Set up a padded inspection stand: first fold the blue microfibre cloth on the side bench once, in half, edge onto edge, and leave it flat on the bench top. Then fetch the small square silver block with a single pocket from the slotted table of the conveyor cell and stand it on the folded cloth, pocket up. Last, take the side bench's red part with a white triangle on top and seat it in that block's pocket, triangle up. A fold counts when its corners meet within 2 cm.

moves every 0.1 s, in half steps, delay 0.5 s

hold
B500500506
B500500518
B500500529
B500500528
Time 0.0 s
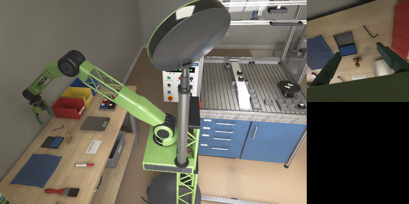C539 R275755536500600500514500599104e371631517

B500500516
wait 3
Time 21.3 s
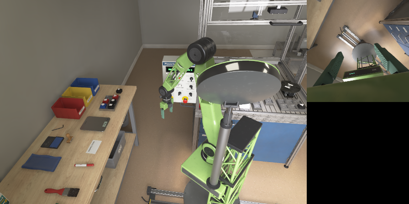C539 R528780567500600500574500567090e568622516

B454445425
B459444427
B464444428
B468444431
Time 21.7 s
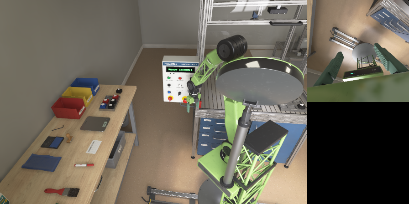C539 R576780577500600500586500551090e610622519

B473446433
B477448436
B481452439
B485455443
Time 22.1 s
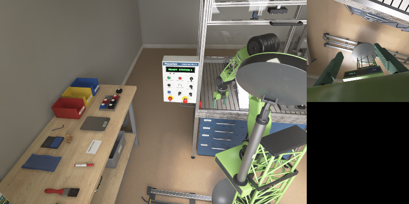C539 R631780584500600500595500530090e652622520

B489458447
B491461451
B493465455
B495470459
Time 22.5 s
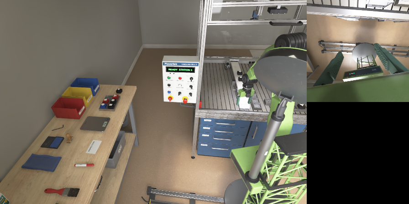C539 R685780584500600500600500509090e687622518

B497474464
B498478469
B499481474
B499485479
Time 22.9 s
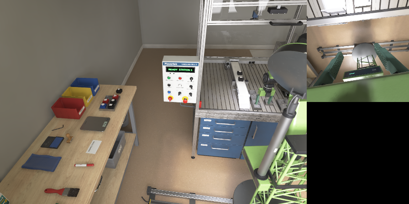C539 R719779582500600500600500495090e713622515

B499489484
B500493489
B501496494
hold
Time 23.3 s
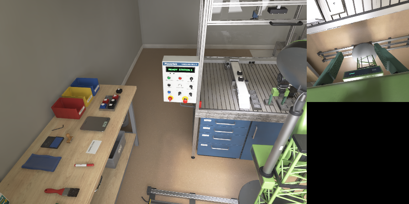C539 R737779580500600500599500487090e728622513

hold
hold
hold
hold
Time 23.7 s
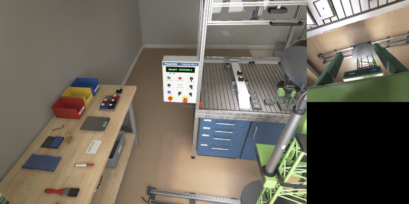C539 R745780579500600500599500483090e734622513

R505510524
R508522552
R514534579
R516538593
R518544603
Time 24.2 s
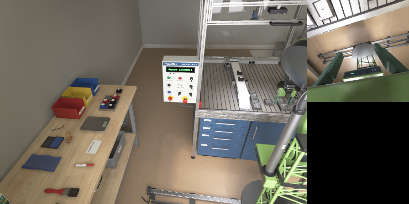C539 R745780579500600500599500483090e734622513

R517546603
R518544601
R518548601
R516552595
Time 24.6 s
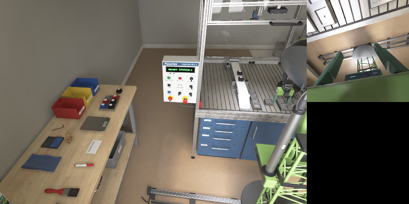C539 R747784591500600500599500483090e737627529

R515556589
R514558579
R513560567
R508554550
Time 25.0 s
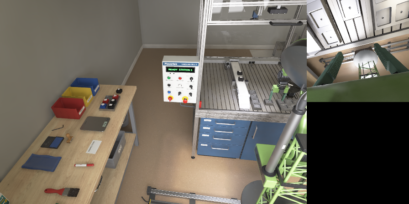C539 R751794613500600500599500483090e740637551

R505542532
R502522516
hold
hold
